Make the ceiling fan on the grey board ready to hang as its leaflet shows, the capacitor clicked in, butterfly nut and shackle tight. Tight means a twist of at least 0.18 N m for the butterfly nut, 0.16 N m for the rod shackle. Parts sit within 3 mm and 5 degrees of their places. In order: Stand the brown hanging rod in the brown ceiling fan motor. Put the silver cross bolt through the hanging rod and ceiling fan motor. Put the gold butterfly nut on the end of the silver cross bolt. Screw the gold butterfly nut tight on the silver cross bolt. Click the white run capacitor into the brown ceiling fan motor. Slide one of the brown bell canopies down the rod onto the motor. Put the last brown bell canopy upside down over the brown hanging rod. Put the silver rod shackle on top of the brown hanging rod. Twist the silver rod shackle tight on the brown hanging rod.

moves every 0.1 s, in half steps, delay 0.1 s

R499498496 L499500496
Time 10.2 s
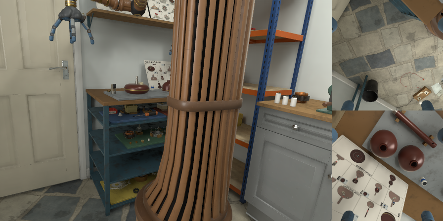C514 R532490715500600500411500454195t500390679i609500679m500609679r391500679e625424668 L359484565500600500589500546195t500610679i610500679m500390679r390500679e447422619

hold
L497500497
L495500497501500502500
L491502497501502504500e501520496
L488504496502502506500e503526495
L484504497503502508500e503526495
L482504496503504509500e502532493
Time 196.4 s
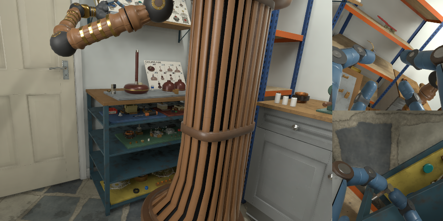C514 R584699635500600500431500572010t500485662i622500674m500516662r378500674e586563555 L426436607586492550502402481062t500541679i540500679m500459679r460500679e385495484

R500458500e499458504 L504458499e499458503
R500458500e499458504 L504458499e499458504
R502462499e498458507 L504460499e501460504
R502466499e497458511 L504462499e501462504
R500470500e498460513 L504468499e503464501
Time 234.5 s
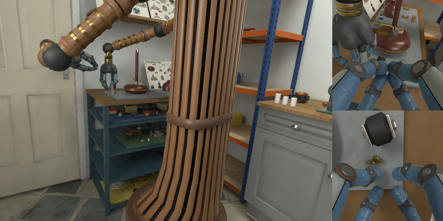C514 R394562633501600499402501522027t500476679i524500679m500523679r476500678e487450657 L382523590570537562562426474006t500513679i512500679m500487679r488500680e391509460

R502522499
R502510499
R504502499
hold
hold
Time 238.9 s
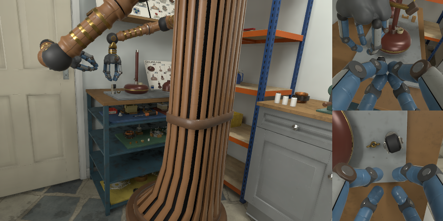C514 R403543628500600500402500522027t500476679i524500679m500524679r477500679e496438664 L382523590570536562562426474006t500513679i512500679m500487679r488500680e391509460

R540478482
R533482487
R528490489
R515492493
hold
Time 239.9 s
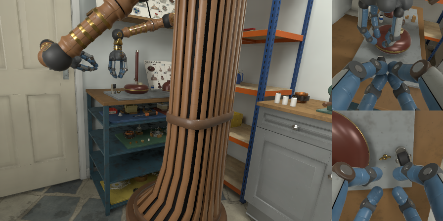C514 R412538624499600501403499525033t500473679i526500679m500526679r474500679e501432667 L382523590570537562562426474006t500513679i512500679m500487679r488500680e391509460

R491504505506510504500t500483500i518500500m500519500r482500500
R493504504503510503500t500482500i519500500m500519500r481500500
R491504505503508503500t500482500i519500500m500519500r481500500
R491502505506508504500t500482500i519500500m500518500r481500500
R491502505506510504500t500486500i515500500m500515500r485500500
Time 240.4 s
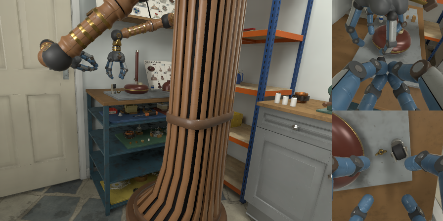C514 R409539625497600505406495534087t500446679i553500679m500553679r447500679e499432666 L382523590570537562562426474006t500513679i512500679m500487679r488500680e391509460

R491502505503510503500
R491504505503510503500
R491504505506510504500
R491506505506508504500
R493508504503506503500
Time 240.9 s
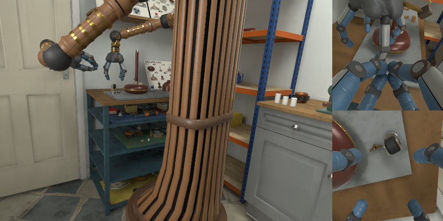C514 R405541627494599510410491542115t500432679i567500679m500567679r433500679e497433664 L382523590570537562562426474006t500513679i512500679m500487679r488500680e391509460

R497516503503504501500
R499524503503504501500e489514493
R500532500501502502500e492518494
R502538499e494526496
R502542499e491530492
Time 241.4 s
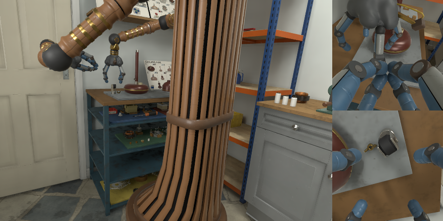C514 R403546628493599512412488546115t500432679i567500679m500568679r433500679e494436663 L382523590570537562562426474006t500513679i512500679m500487679r488500680e391509460

R503538501
R504530501
R506524500
R504510501
hold
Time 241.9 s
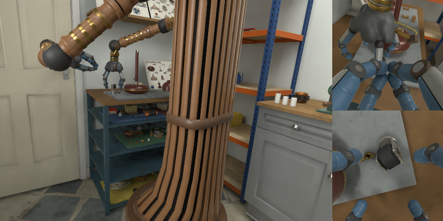C514 R404556628493599512412488546115t500432679i567500679m500568679r433500679e493442662 L382523590570537562562426474006t500513679i512500679m500487679r488500680e391509460

hold
R502506499
R500512500
R502518499
R502522499
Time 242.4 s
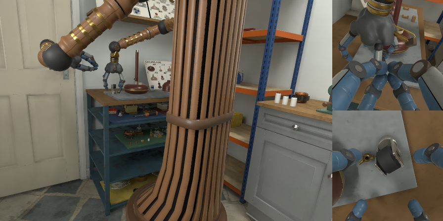C514 R403559628493599512412488546115t500432679i567500679m500568679r433500679e493444661 L382523590570537562562426474006t500513679i512500679m500487679r488500680e391509460

R500522500e491512492
R498518501
R497510503
R494504508
R492498513
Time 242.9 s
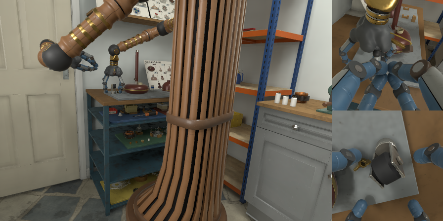C514 R402564629493599512412488546115t500432679i567500679m500568679r433500679e492447660 L382523590570537562562426474006t500513679i512500679m500487679r488500680e391509460

R490498514
R489498512
R491500511
R492500513
R492498513
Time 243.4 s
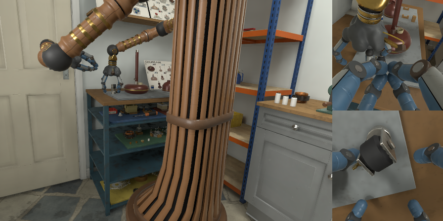C514 R399564632493599512412488546115t500432679i567500679m500568679r433500679e491448659 L382523590570537562562426474006t500513679i512500679m500487679r488500680e391509460

R489498512
R489498512
R491496511
R494496508e492498494
hold
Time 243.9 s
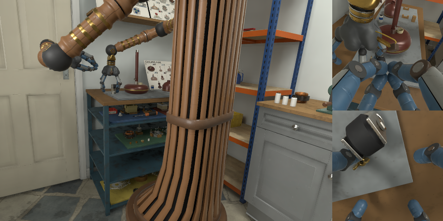C514 R395564635493599512412489546115t500432679i567500679m500568679r433500679e490449658 L382523590570537562562426474006t500513679i512500679m500487679r488500680e391509460

hold
hold
R499498504
R493500511
R490500514
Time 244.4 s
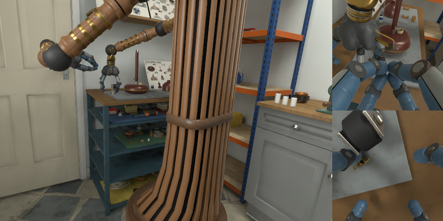C514 R394564637493599512412488546115t500432679i567500679m500568679r433500679e489448658 L382523590570537562562426474006t500513679i512500679m500487679r488500680e391509460

R488498515
R487498517
R489498518
R489496518
R489496516
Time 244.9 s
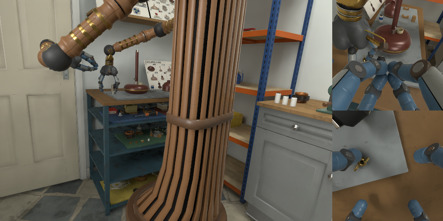C514 R390564641493599512412489546115t500432679i567500679m500568679r433500679e488450657 L382523590570537562562426474006t500513679i512500679m500487679r488500680e391509460

R490498514
R490498514e488502489
R491498511
R494496508
R501492502
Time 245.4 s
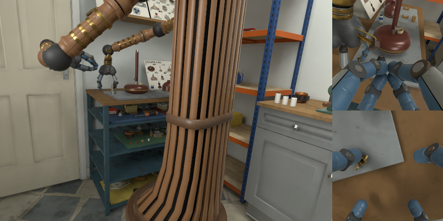C514 R387564645493599512412489546115t500432679i567500679m500568679r433500679e485450655 L382523590570537562562426474006t500513679i512500679m500487679r488500680e391509460

R504486499
R506480498
R507474496
R507470496
R507468496
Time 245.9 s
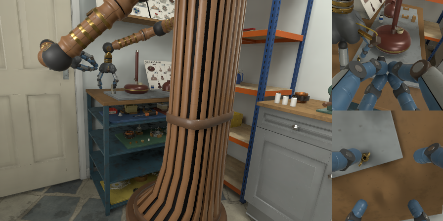C514 R387559644493599512412488546115t500432679i567500679m500568679r433500679e486448656 L382523590570537562562426474006t500513679i512500679m500487679r488500680e391509460

R507470496e501482502
R508474497
R506484498
hold
hold
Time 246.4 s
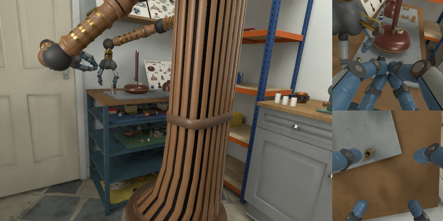C514 R388553644493599512412488546115t500432679i567500679m500568679r433500679e488443658 L382523590570537562562426474006t500513679i512500679m500487679r488500680e391509460

R506496500499490498500t500503500i497500500m500497500r503500500
R512494498497480499500t500509500i492500500m500492500r508500500
R514492497497474497500t500512500i488500500m500488500r512500500
R515490495496472495500t500512500i488500500m500488500r512500500
R515490495496470495500t500512500i488500500m500488500r512500500e501496502
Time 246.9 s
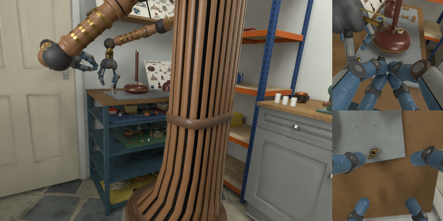C514 R390552643494599509405491531097t500442679i559500679m500559679r441500679e489443659 L382523590570537562562426474006t500513679i512500679m500487679r488500680e391509460

R516492497497468497500t500512500i488500500m500488500r512500500
R516490499497468497500t500512500i488500500m500488500r512500500
R518488498496470495500t500512500i488500500m500488500r512500500
R517490494496470495500t500513500i488500500m500488500r512500500
R516490492496468495500t500513500i488500500m500488500r512500500e500498500
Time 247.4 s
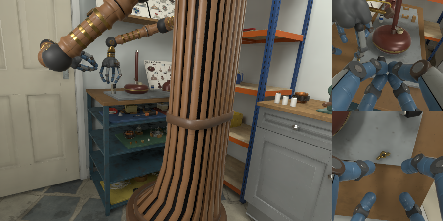C514 R394550642496600505400495502060t500461679i541500679m500541679r459500679e492442661 L382523590570537562562426474006t500513679i512500679m500487679r488500680e391509460

R516490492496468495500t500513500i488500500m500488500r512500500e497496499
R515490495497470497500t500506500i488500500m500488500r512500500
R513492496497472497500t500504500i494500500m500494500r506500500
R511492496499476496500
R509494497499482496500t500506498i495500497m500495497r506500497
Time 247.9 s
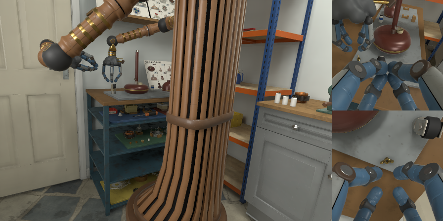C514 R398548641499600501404499473031t500475679i526500679m500526679r474500679e494440663 L382523590570537562562426474006t500513679i512500679m500487679r488500680e391509460

R509496497499486496500t500501500i498500500m500497500r503500500
R508498499499492498500
R504498501i500500501r499500501
Rt500499500
hold
R504500499
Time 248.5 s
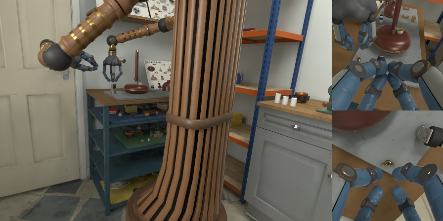C514 R399547640500600500406500465027t500476679i524500679m500524679r476500679e494440663 L382523590570537562562426474006t500513679i512500679m500487679r488500680e391509460

R504514499
R504530501e491520492
R504542501e493526492
R504544501e490532491
R504542499e492530490
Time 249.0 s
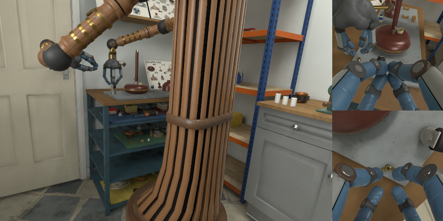C514 R399555640501600500406501465027t500476679i524500679m500523679r476500679e494444662 L382523590570537562562426474006t500513679i512500679m500487679r488500680e391509460

R503534501e495526491
R503530501e490522491
R502528499
R500522500
R502518499
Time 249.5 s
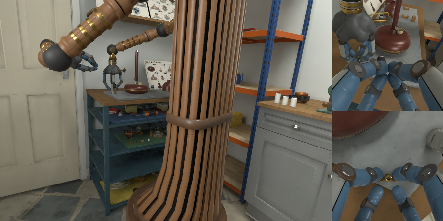C514 R399564640501600500406501465027t500476679i524500679m500523679r476500679e492450660 L382523590570537562562426474006t500513679i512500679m500487679r488500680e391509460

hold
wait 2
R502500499
Rt500503500i497500500m500497500r503500500
Rt500505500i495500500m500495500r505500500
Rt500505500i495500500m500495500r505500500
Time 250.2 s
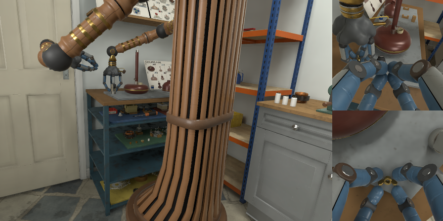C514 R399566640500600500406500465026t500477679i523500679m500523679r476500679e492451659 L382523590570537562562426474006t500513679i512500679m500487679r488500680e391509460

Rt500505500i494500500m500494500r506500500
Rt500505500i494500500m500494500r506500500
Rt500505500i494500500m500494500r506500500
Rt500505500i494500500m500494500r506500500
Rt500500499i499500499m500499499r504500499
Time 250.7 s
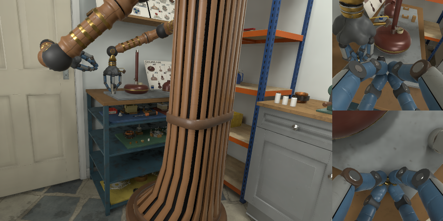C514 R399566640500600500406500465010t500485679i515500680m500515680r485500680e492451659 L382523590570537562562426474006t500513679i512500679m500487679r488500680e391509460

Rt500503497i494500496m500494496r506500496
Rt500505497i493500495m500492495r507500495
Rt500505498m500493496r506500496
hold
hold
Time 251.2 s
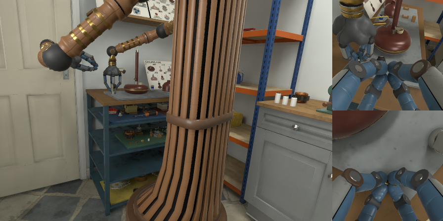C514 R399566640500600500406501465007t500486679i514500679m500513679r486500679e492451659 L382523590570537562562426474006t500513679i512500679m500487679r488500680e391509460

R504480499 L520504508502498499500
R504458501498500501500 L539512516504494501500
R511438503496504499500e513472513 L556516523504492501500
R523432507489512497500e518470517 L566518526506490500500
R542444518474528492500 L578526531508486499500
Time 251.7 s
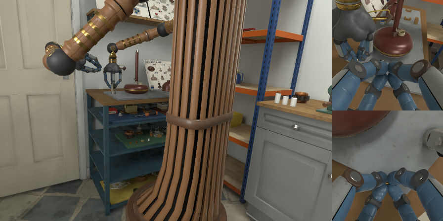C514 R400558640500600499406500466007t500486679i513499678m499513679r487501679e494447662 L389525593567535565563426475006t500513679i512500679m500487679r488500680e396515459

R558460527462540487500i495501498m501494497r506499497 L588530536510484499500e582560498
R566470533456546487500 L593532538512482498500e593562500
R566472535453550486500 L592534536513482500500
R565474531453548486500 L591534533513482500500e598550497
R566478528454544488500 L587532532513482500500e558520476
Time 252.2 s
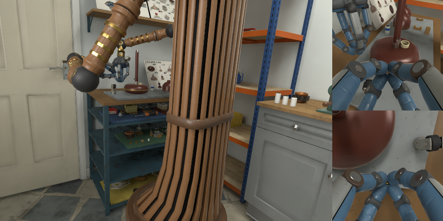C514 R414547646504594466400505502007t500486679i513499679m499513679r487500679e512450670 L411534603557527578566428477006t500513679i512500679m500487679r488500680e422531458

R568480528453544486500 L580530532513482500500e527502468
R568482526453546484500 L577528533512482498500e520502477
R569486523451546485500 L563526531508486499500e504500488
R573488522449546486500 L549520528506492500500e501502502
R573492522448544484500 L535512524504496501500e507506515
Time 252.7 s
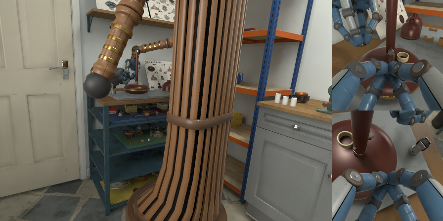C514 R432540652491571430411526537007t500486679i513499679m499513679r487500679e535462674 L432541614543517589569430480006t500513679i512500679m500487679r488500680e432534452

R572498520446542484500i495502497r505498497 L522504522e510508522
R566506516449540486500 L511502513
R563514511452538489500
R551518502455532492500e556578460
R537520492463524496500e540578455
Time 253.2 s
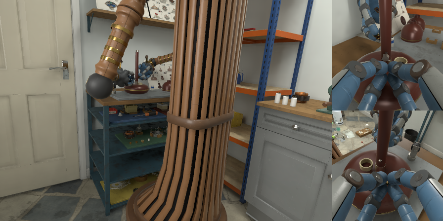C514 R449540657466536413434558549007t500486679i513500678m499513679r487500678e558480669 L438543619541516590569430480006t500513679i512500679m500487679r488500680e434535454

R516516480476516498500e524558465
R501508470487508498500e512532479
R494502475
hold
L501498497
